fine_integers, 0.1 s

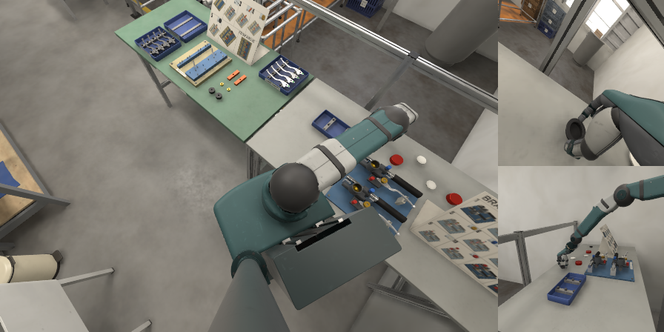R 188 -724 37, 0 -1 -100, 15 -99 1, 25, tips 15 18 124, 15 73 125, 7 44 67. Base. Head -25 68. Camera -8 148 934, 34 -16 -93, -42 -91 0
18822,-72370,3680,31237,2426,7,2541,1542,1832,12406,1480,7322,12491,665,4425,6712,0,0,0,-4375,11882

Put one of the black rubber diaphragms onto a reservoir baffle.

17580,-69377,7061,31249,2290,7,1018,1546,2357,12331,1615,6880,12459,662,4429,6698,1,0,0,-4373,11879
